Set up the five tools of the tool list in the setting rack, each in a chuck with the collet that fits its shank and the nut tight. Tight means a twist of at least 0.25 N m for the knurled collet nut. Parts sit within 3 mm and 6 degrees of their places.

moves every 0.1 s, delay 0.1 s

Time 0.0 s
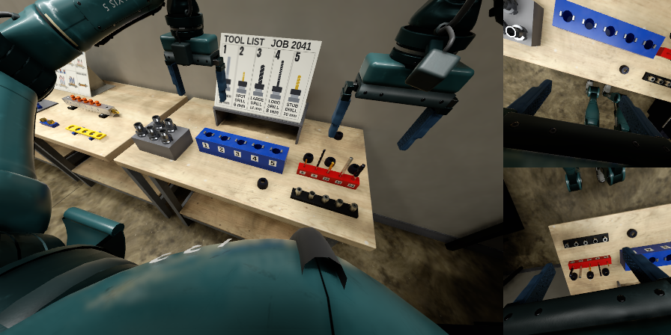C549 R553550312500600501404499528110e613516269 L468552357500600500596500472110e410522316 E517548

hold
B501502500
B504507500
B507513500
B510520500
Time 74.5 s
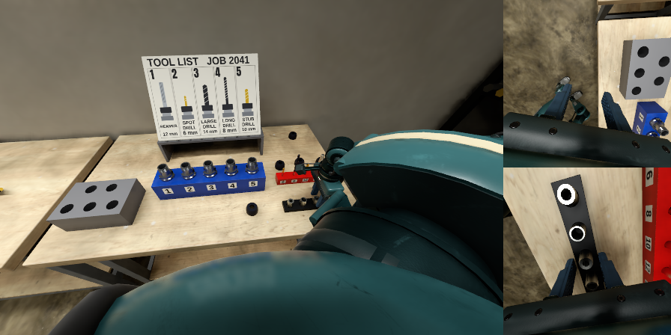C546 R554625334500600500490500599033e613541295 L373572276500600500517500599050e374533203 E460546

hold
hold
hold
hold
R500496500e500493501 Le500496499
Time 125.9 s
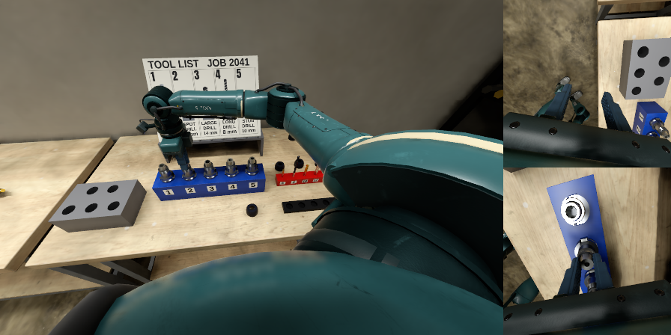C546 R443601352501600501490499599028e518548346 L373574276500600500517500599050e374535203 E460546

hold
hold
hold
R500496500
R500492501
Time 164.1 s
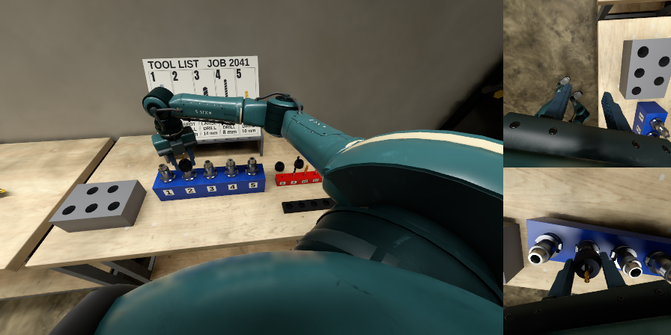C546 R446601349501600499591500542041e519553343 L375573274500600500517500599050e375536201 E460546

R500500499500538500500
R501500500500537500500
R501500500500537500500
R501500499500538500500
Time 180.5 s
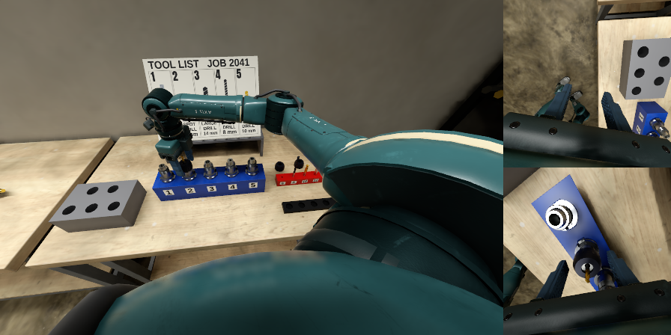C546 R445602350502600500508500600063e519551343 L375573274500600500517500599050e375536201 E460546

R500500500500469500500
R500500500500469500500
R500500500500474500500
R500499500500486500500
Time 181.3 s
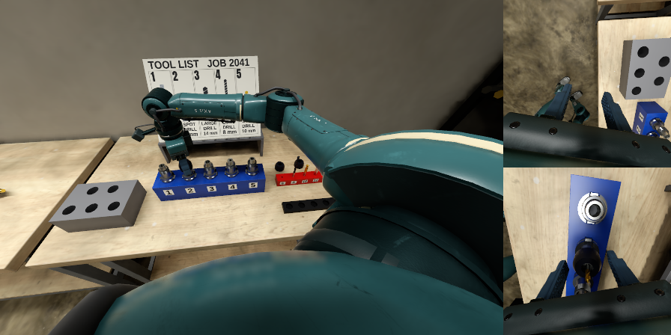C546 R444602350502600501456500590063e519550343 L375573274500600500517500599050e375536201 E460546

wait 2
R500500499500500500496
hold
R500500500
R500500501500500500496
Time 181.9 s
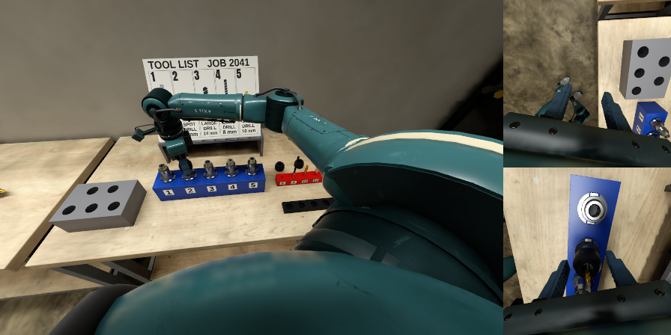C546 R444602350502600501456500590059e519550343 L375573274500600500517500599050e375536201 E460546

hold
R500500500500500500496
hold
R500500500500500500496
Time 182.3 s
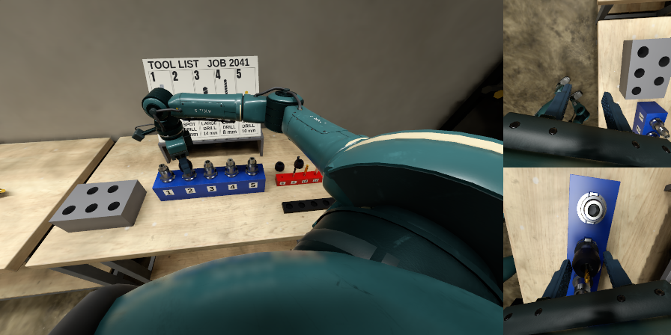C546 R444602350502600501456500590051e519550343 L375573274500600500517500599050e375536201 E460546

hold
R500500500500500500496
hold
R500500500500500500496
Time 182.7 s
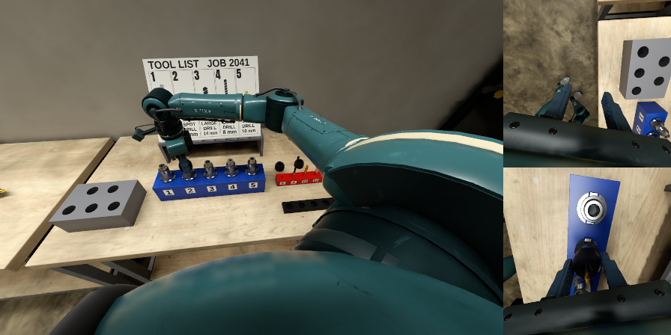C546 R444602350502600501456500590043e519550343 L375573274500600500517500599050e375536201 E460546

hold
R500500500500500500496
hold
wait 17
R500500500500506500500
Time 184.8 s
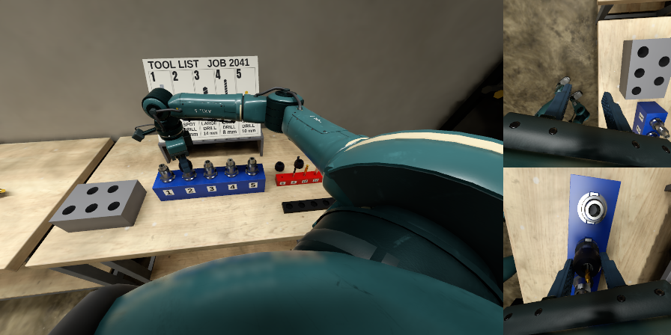C546 R444602350502600501456500590041e519550343 L375573274500600500517500599050e375536201 E460546

R500500500500522500500
R500500500500535500500
R500500500500539500500
R500500500500540500500
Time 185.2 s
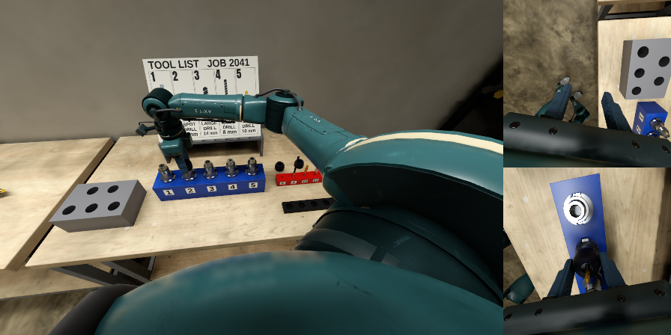C546 R445602350502600500491500600041e519550343 L375573274500600500517500599050e375536201 E460546

R500500500500540500500
R500500500500540500500
R500500500500540500500
R500500500500540500500
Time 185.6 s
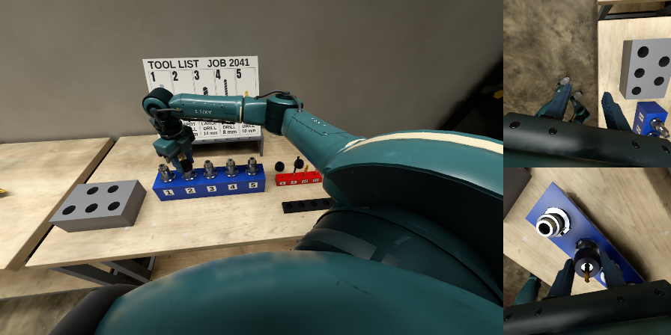C546 R446602350502600499554500584041e519552343 L375573274500600500517500599050e375536201 E460546

R500500500500540500500
R500500500500540500500
R500500500500540500500
R500500500500540500500
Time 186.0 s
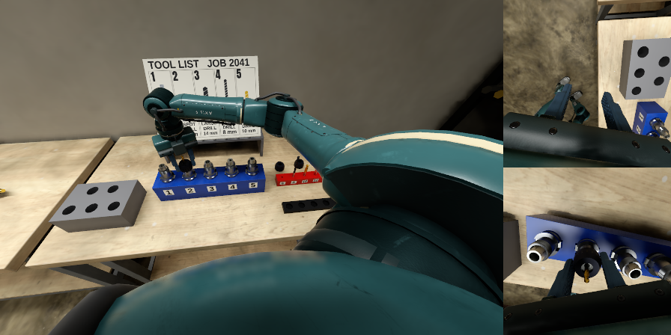C546 R446602349501600498592500539041e519553343 L375573274500600500517500599050e375536201 E460546

R500500500500540500500
R500500500500540500500
R500500500500540500500
R500500500500540500500
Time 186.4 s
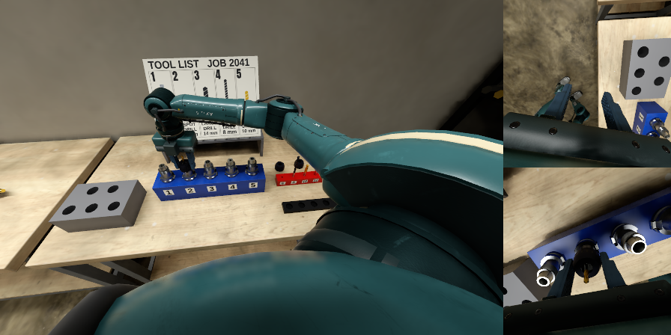C546 R446602348500600498598500480041e520554342 L375574274500600500517500599050e375536201 E460546

R500500500500540500500
R500500500500540500500
R500500500500541500500
R500500500500540500500
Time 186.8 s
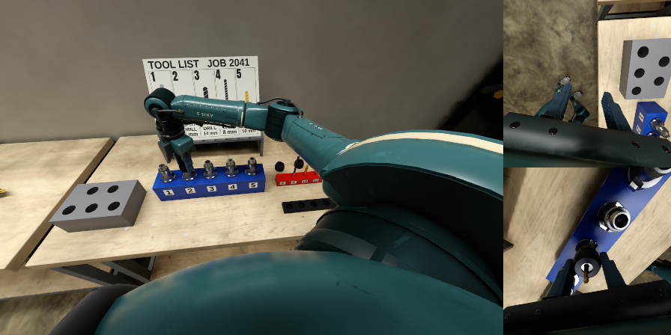C546 R446602347499600498570500428041e520556342 L375573274500600500517500599050e375536201 E460546

R500500500500534500500
R500500500500519500500
hold
hold
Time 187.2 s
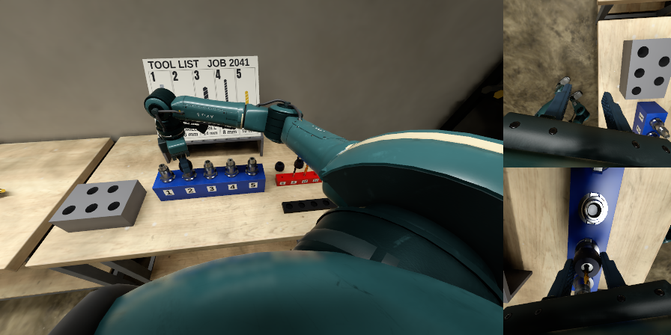C546 R446602347498600499544500410041e520557342 L375573274500600500517500599050e375536201 E460546

R500500500500500500522
hold
hold
hold
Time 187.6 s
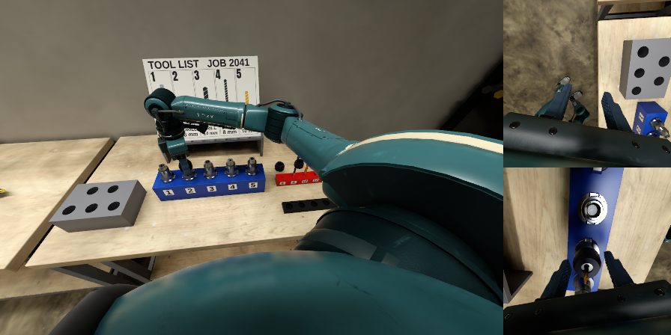C546 R446602347498600499544500410063e520557342 L375573274500600500517500599050e375536201 E460546

hold
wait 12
R500500500500495500500
R500500500500483500500
R500500500500473500500
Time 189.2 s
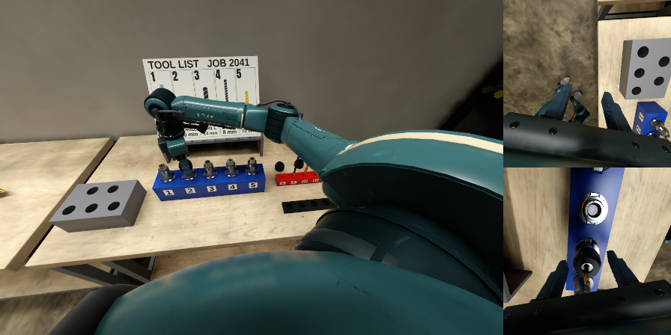C546 R446602347499600499549500413063e520556342 L375573274500600500517500599050e375536201 E460546

R500500500500470500500
R500500500500469500500
R500500500500469500500
R500500500500469500500
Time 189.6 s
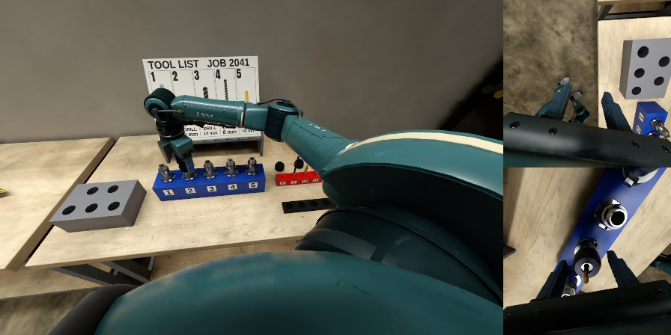C546 R446602347499600498583500444063e520555342 L375573274500600500517500599050e375536201 E460546

R501500500500469500500
R501500500500470500500
R500500500500470500500
R499500501500469500500
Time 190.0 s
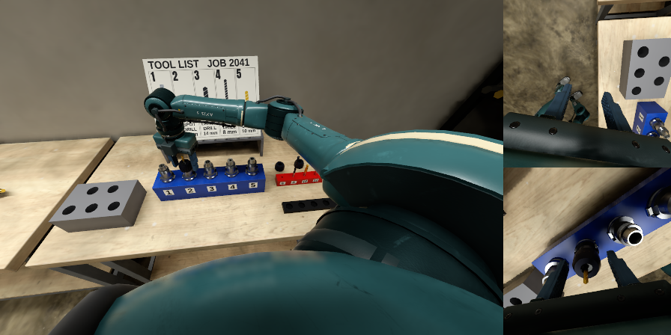C546 R447602348500600498599500486063e520554342 L375573274500600500517500599050e375536201 E460546

R499499500500469500500
R500499500500469500500
R500500500500469500500
R500501500500469500500
